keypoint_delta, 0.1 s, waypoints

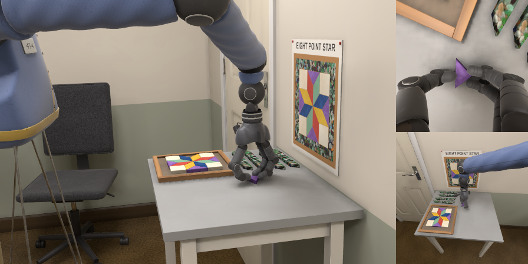R 149 439 1245, 0 100 0, 87 0 49, 19, tips 0 -22 158, 15 19 160, -15 19 160. Base. Camera 446, -1 22 97, 100 4 0

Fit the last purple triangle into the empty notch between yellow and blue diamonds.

R498475499514499508487499493t500505498i500495498m500496498 B500500500
